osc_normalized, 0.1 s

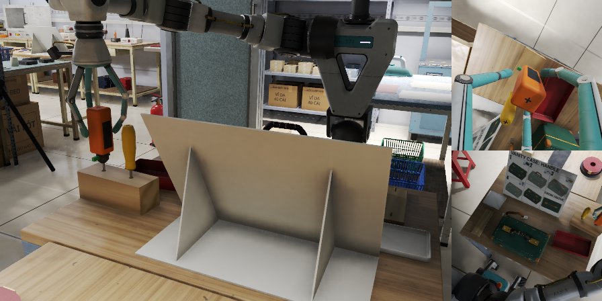R 688 -442 957, 0 0 -100, -100 2 0, 62, tips 0 -37 200, 32 19 199, -32 19 199. Camera 1371 243 1222, -84 -43 -32, -46 89 1

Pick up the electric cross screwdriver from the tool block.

[0.002, 0.001, -0.025, 0.000, 0.000, 0.000, 0.29, 0.000, 0.000, 0.000, 0.000, 0.000, 0.000, 0.000, 0.000, 0.000]
